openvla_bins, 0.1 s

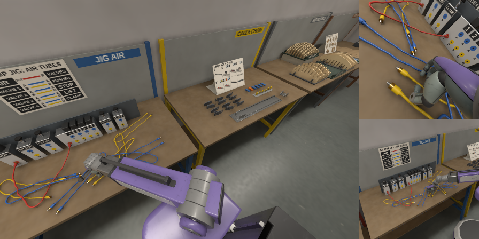R -522 341 816, 6 76 64, -86 -28 42, 12, tips 18 26 104, 17 70 106, 6 36 87, -9 31 78, -18 32 70. Base. Camera 838, 0 -68 -73

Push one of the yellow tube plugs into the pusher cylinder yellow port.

129 130 130 128 128 128 32 128 128 128 128 128 128 128 128 128 128 128 128 128 128 128 128 128 128
